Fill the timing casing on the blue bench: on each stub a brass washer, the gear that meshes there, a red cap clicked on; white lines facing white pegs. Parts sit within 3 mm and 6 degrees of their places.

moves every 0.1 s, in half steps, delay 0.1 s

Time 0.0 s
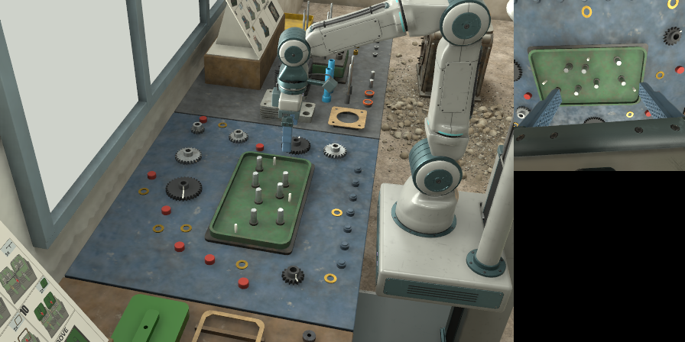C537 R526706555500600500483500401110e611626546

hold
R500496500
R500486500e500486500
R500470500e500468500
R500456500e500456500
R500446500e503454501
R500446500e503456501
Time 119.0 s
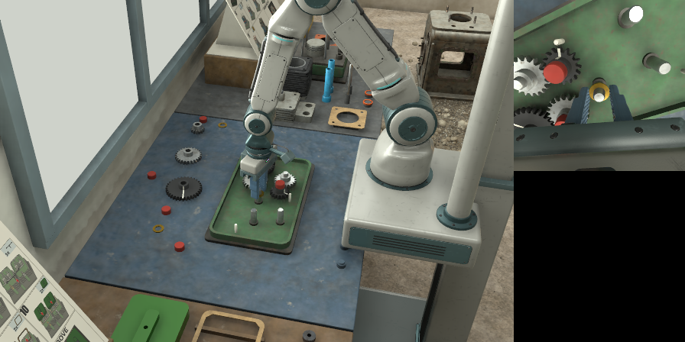C537 R507756562499600500450500414028e536614557

R501512502
R501512502
R500512500
R500512500
R500512500
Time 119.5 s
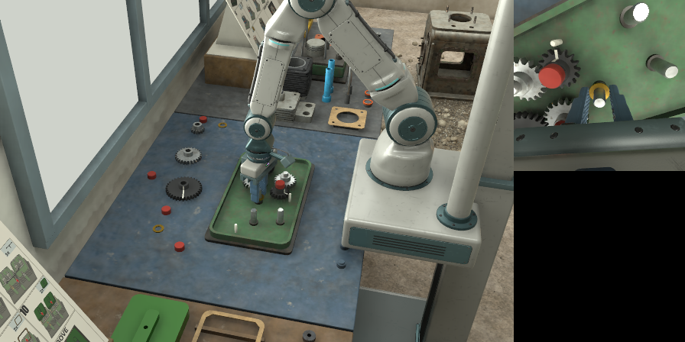C537 R507760562499600500450500414028e533617557

R500512500
R500508500
R500504500
hold
hold
R500500500500500500514
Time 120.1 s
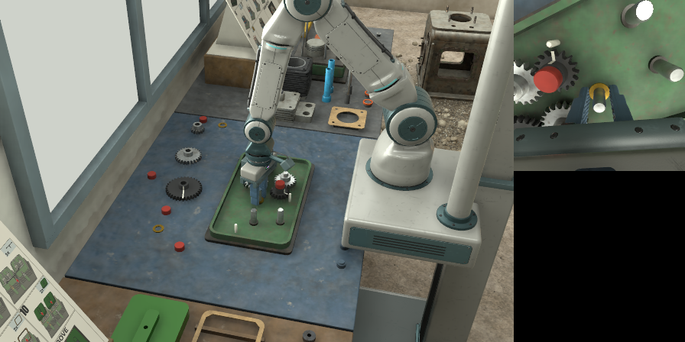C537 R507761562499600500450500414028e532618557

R500500500500500500513
hold
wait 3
R500482500
R500464500
R497438499
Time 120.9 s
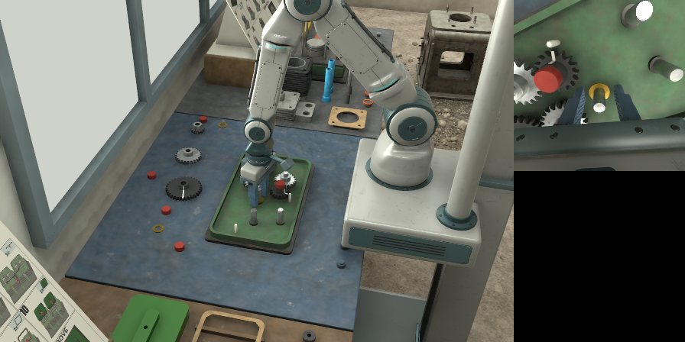C537 R507759562499600500450500414041e535615557

R491426496
R464430487
R436446476
R412472468
R405492465
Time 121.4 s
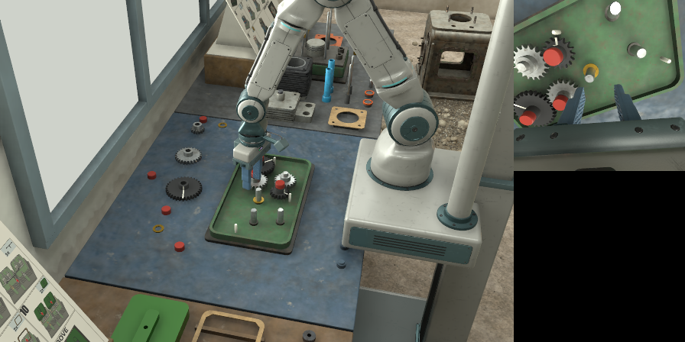C537 R498744559499600500449500414041e543610552

R404510463
R402518464
R404526463
R405528465
R408532465
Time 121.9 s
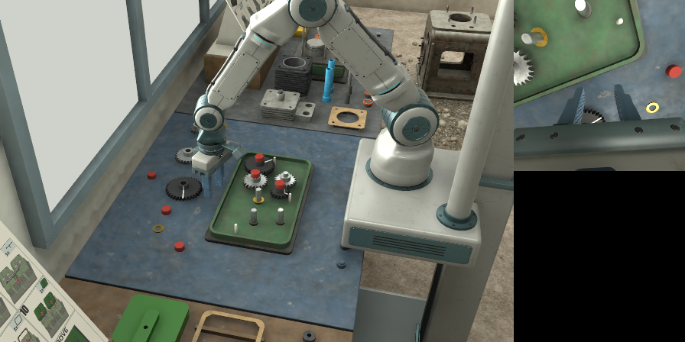C537 R474747550500600501450500414041e528622547

R408536465
R411540466
R412542468
R424540472
R439538477
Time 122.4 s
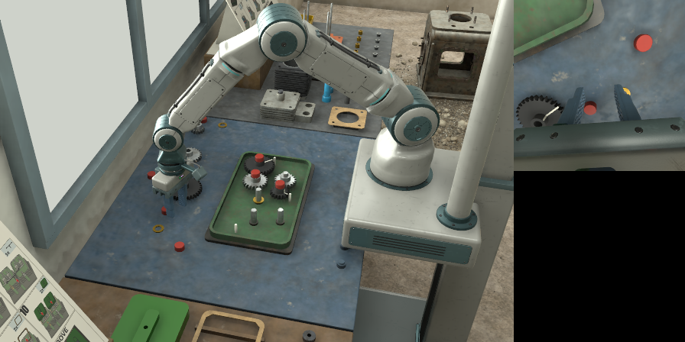C537 R451757542500600501450500414041e514639542

R458532486
R474526492
R488514496
hold
hold
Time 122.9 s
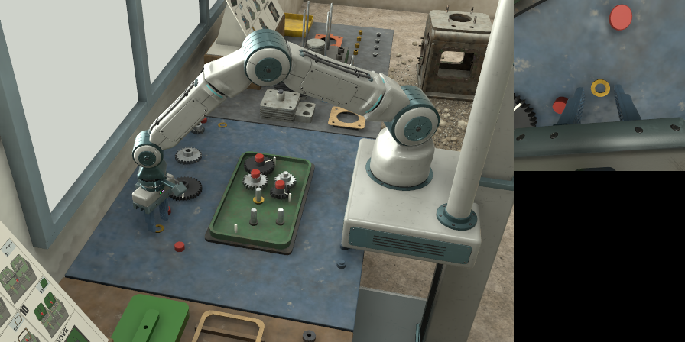C537 R443763539500600500450500414041e510647541

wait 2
R501502502
R501506502
R500510500
R500510500
R500512500
